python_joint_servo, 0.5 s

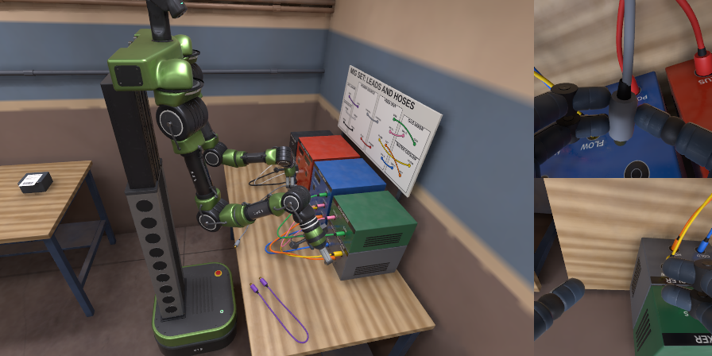R joints 34 7 119 -15 -84 -130, 496 -489 311, 36 7 -93, -18 98 0, 59, tips 0 -39 137, 12 38 138, -12 37 138. L joints -27 13 92 -39 -90 -91, 573 51 192, 21 -12 -97, 47 88 0, 16, tips 0 16 128, 12 -17 130, -12 -16 130. Torso joints 754. Base. Camera 144 -1079 1061, 20 80 -56, 98 -21 4
right.servo_j([0.588, 0.127, 2.073, -0.270, -1.465, -2.270])
right.gripper.move(0.059)
right.move_thumb(0.000, -0.039, 0.137)
right.move_index(0.012, 0.038, 0.138)
right.move_middle(-0.012, 0.037, 0.138)
left.servo_j([-0.464, 0.219, 1.612, -0.689, -1.568, -1.596])
left.gripper.move(0.016)
left.move_thumb(0.000, 0.016, 0.128)
left.move_index(0.012, -0.017, 0.130)
left.move_middle(-0.012, -0.016, 0.130)
torso.move(0.754)
base.move(0.000, 0.000, 0.000)

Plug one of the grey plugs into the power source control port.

left.servo_j([-0.354, 0.316, 1.504, -0.730, -1.720, -1.484])
left.gripper.move(0.001)
left.move_thumb(0.000, 0.013, 0.127)
left.move_index(0.012, -0.014, 0.129)
left.move_middle(-0.012, -0.014, 0.129)
